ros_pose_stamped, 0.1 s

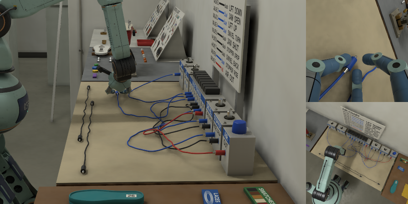R 392 292 809, -10 82 -56, 82 38 42, 22, tips 0 -19 147, 16 9 146, -17 10 147. Base. Camera 401 -1763 1344, 7 96 -28, 100 -6 2
pose: {position: {x: 0.3922, y: 0.2916, z: 0.8087}, orientation: {x: -0.393, y: -0.790, z: -0.393, w: 0.259}}
gripper: {position: 0.0223}
thumb: {thumb_x: 0.0000, thumb_y: -0.0192, thumb_z: 0.1469}
index: {index_x: 0.0162, index_y: 0.0095, index_z: 0.1465}
middle: {middle_x: -0.0169, middle_y: 0.0098, middle_z: 0.1468}
base: {forward: 0.0000, left: 0.0000, turn_left: 0.000}

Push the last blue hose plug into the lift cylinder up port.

pose: {position: {x: 0.3930, y: 0.2920, z: 0.8056}, orientation: {x: -0.396, y: -0.792, z: -0.388, w: 0.258}}
gripper: {position: 0.0228}
thumb: {thumb_x: 0.0000, thumb_y: -0.0193, thumb_z: 0.1469}
index: {index_x: 0.0171, index_y: 0.0098, index_z: 0.1472}
middle: {middle_x: -0.0171, middle_y: 0.0098, middle_z: 0.1468}
base: {forward: -0.0002, left: 0.0000, turn_left: 0.000}
